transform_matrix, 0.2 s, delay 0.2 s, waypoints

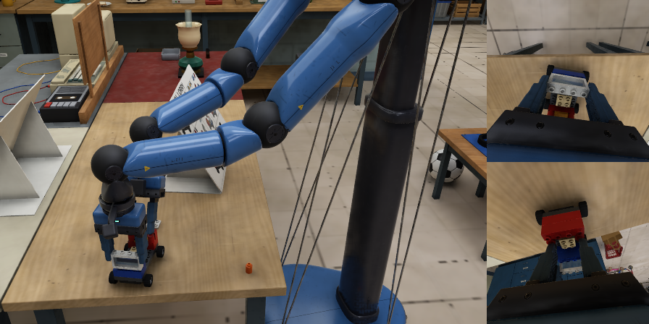R 614 202 92, 16 47 -87, -94 34 0, 38. L 647 288 91, 0 0 -100, 94 -34 0, 63. Base. Camera 579 1067 737, -21 -85 -49, -97 23 1
right matrix: -0.297 -0.941 0.165 0.614 -0.817 0.339 0.466 0.202 -0.494 0.003 -0.869 0.092; gripper: 0.038
left matrix: 0.344 0.939 -0.004 0.647 0.939 -0.344 -0.004 0.288 -0.005 -0.002 -1.000 0.091; gripper: 0.063
base: 0.000 0.000 0.000

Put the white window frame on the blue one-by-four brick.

right matrix: -0.300 -0.940 0.164 0.614 -0.817 0.342 0.464 0.202 -0.493 0.006 -0.870 0.091
left matrix: 0.349 0.937 -0.004 0.649 0.937 -0.349 -0.010 0.288 -0.011 0.000 -1.000 0.091; gripper: 0.053
